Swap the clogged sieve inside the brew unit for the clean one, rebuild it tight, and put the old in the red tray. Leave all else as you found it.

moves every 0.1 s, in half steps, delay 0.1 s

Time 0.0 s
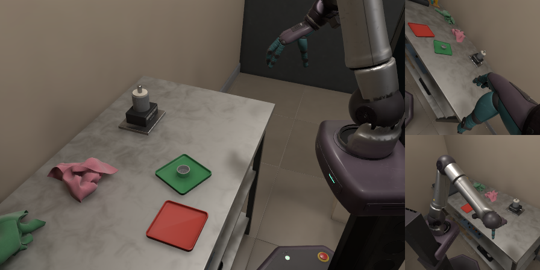C538 R573633510500600500400500497096t515488623i521606624m504606625r487607622l472604602e576535445

hold
B501495500
B502482500
R500500502 B503466500
B505454501
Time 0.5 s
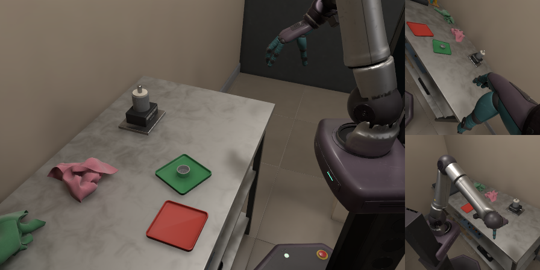C538 R572632516500600501400500497096t515488623i521606624m504606625r487607622l472604602e575535452

B506450501
B505453500
B503464500
B502481500
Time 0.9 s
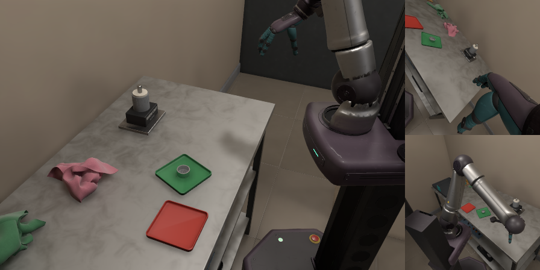C538 R569633538500600500400500497096t515488623i521606624m504606625r487607622l472604602e572535471

hold
hold
hold
hold
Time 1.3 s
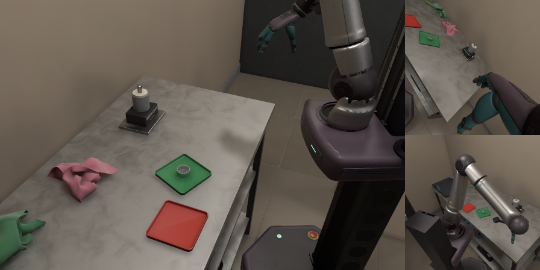C538 R569632537500600500400500497096t515488623i521606624m504606625r487607622l472604602e572535472

hold
hold
hold
hold
hold
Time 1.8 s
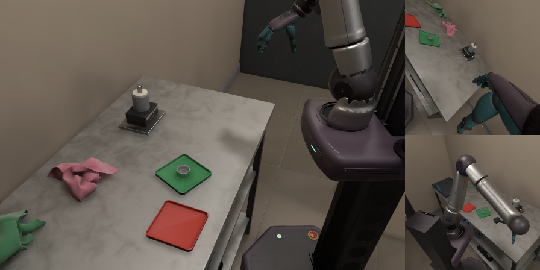C538 R569633537500600500400500497096t515488623i521606624m504606625r487607622l472604602e572535472

Ri501500500r500489501l500498501
Ri502500500m501500500r500458494l502476507
Rm502500500r502436467l506446496
Ri502500500r503449447l507439468
Rr502476456l504462454
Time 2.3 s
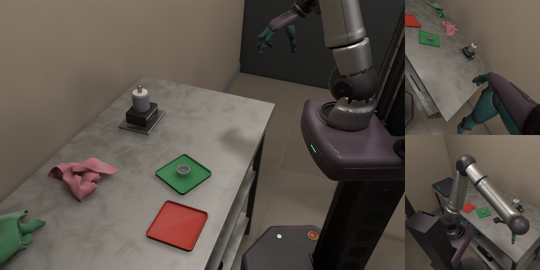C538 R569633537500600500400500497096t515488623i523605624m506606625r490540581l478542587e572535472

Rl502488463
Rl500500483
Rt500501500i500499500m500499500r500501495l501500494
R491500498500504500500t500512501i500492501m500488500
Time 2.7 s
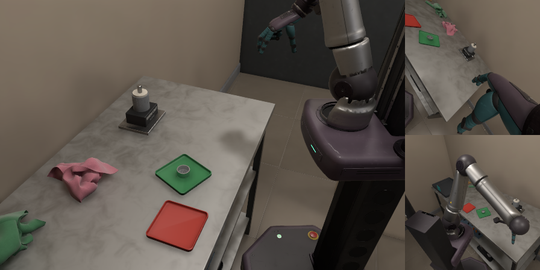C538 R569633537500600500400500497096t515489623i524604625m506605625r490540568l479539560e572535472

R479500496500508500500
R447502490500518500500t500507501i500493501m500495500
R413502484500530500500t500501500i500499500m501500500
R386504480500538500500t500507501i500496501m500497500r500500499
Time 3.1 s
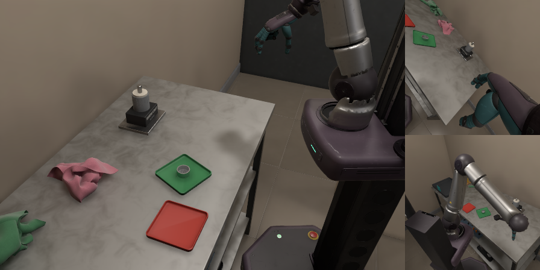C538 R562633536500600500400500506084t515498624i524597626m506597625r490540566l479539559e572534467

R371504477500544500500t500501500i500499500m501500500r501500500
R367506475502546500500t500508501i500496501m500496500r500500499l500501499e497490433
R365506476502546502500t500498500i500499500m500499500r500500501l500501500
R365504478502546502500t500505500m500496500r500500499
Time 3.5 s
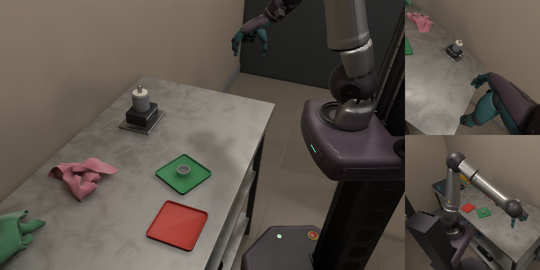C538 R536634532501600500406501535075t515503625i524593626m506593625r490540566l479539559e572531456

R367504477500546502500t500496499i500500499m500501500r500500501l500500501
R367504477500546500500m500501500e451516448
R365504478502546500500e430528443
R365504478502546502500e409544430
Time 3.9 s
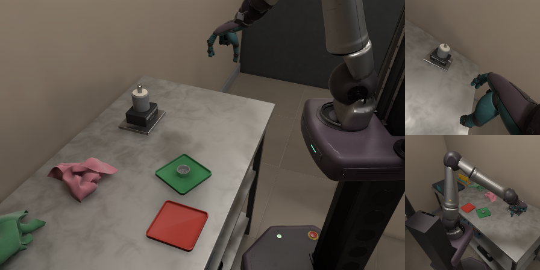C538 R513635528501600499419501559078t515500624i524593625m506594625r490540567l479539560e564534447

R363504478502548502500
R365504478502546502500
R365504478502546502500
R367506477500542502500
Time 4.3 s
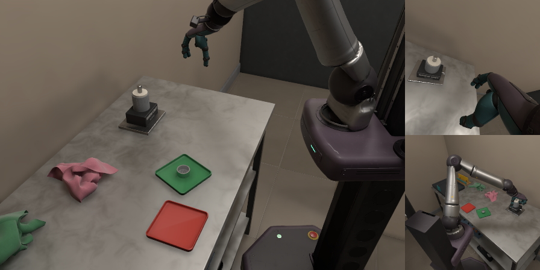C538 R492636524501600500436500577079t515500624i524593625m506594625r490540567l479539560e545547432

R367506477500538502500e397628431
R367508477500536502500e406632449
R367512477500536500500e416634468
R369520479500542500500e424636488
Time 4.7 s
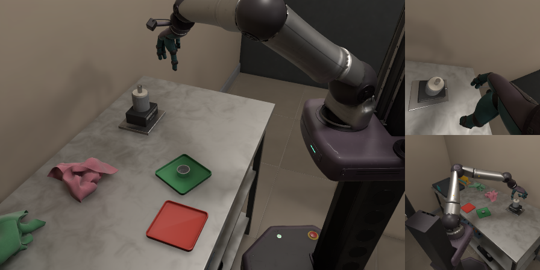C538 R469637520500600500454500589079t515500624i524593625m506594625r490540567l479539560e528569422

R374528480500550500500e431640512
R399536485500554502500
R436542488500550502500
R471536496500536502500
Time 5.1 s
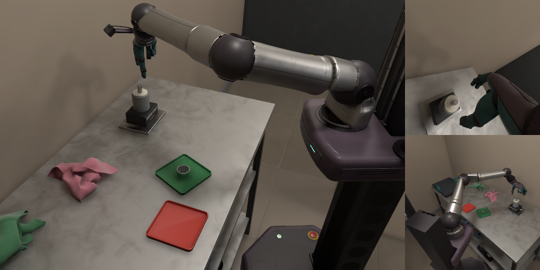C538 R450643517501600500482500598079t515500624i524593625m506594625r490540567l479539560e518590424

R492524500
R498514500
hold
hold
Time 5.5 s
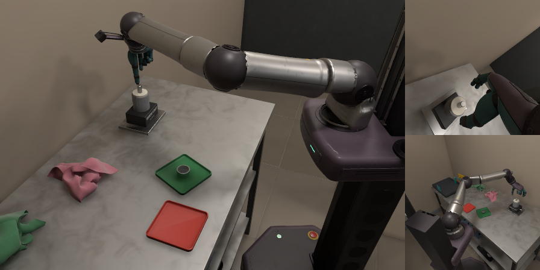C538 R449647516500600500491500600079t515500624i524593625m506594625r490540567l479539560e517594426

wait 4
R504498501
hold
hold
hold
R506512499500502500500t500502500i500499500
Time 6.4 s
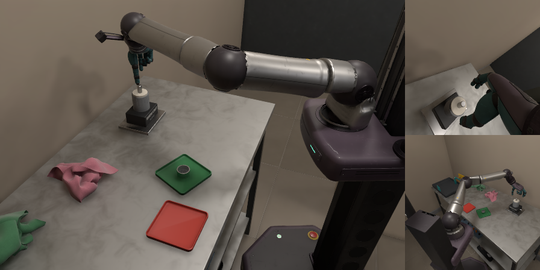C538 R449647516500600500491500600079t515500624i524593625m506594625r490540567l479539560e517594426

R509530496500504500500t500507501i500497501m500497500r500500499l500500499
R509568496500508500500t500502500i500498500l501500500
R509596496500512500500t500506500i500497500m500497500l500500499e491560494
R506604499500512500500t500498500i500500499m500499500l500500501e491564498
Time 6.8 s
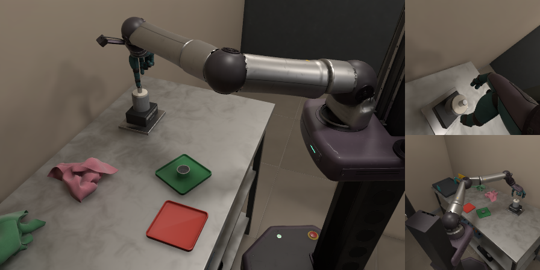C538 R450654516500600500494500600072t515504625i524591626m506591625r490540566l479539559e516599424

R504590499500510502500e490560502
R502560500i500501500
R504534499500504500500
R502514500
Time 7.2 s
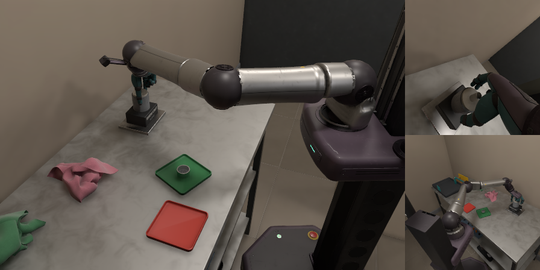C538 R450668516500600500499500600074t515502625i524591625m506591625r490540566l478539560e515607424

hold
hold
hold
Rt500503500i500495500m500495500
R500500500498500502500
